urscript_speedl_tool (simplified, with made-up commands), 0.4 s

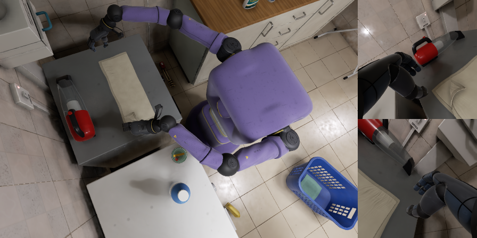R -308 883 620, -15 99 -7, -88 -16 -45, 41, tips 16 12 106, 26 69 107, 7 69 107. L -109 874 204, -34 93 17, 92 28 27, 42, tips 17 -12 105, 26 -69 107, 7 -69 107. Camera 990, 11 96 27, 99 -12 0

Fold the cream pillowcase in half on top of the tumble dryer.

right: speedl(in_tool([-0.003, -0.004, -0.009, 0.00, 0.00, 0.00]), a=5)
right: rq_move(119)
right: set_thumb([0.000, 0.000, 0.000])
right: set_index([0.000, 0.000, 0.000])
right: set_middle([0.000, 0.000, 0.000])
left: speedl(in_tool([0.001, 0.004, -0.009, 0.00, 0.00, 0.00]), a=5)
left: rq_move(119)
left: set_thumb([0.000, 0.000, 0.000])
left: set_index([0.000, 0.000, 0.000])
left: set_middle([0.000, 0.000, 0.000])
